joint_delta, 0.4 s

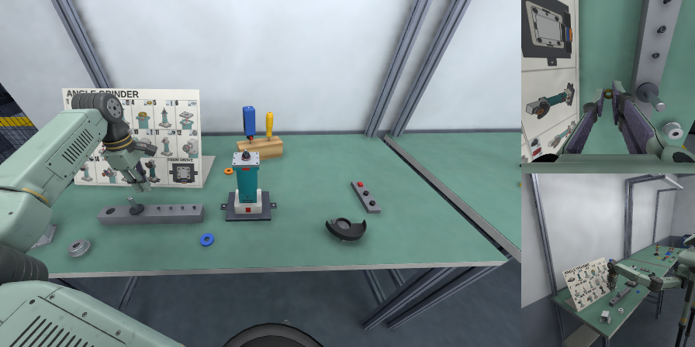R joints -88 103 81 76 79 99 88, 625 442 79, 4 -1 -100, -98 -21 -4, 13. Torso joints 621. Base. Head 9 39. Camera 241 13 482, 77 12 -63, 15 -99 0

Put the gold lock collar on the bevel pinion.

R490551437608431527372487 B500500500
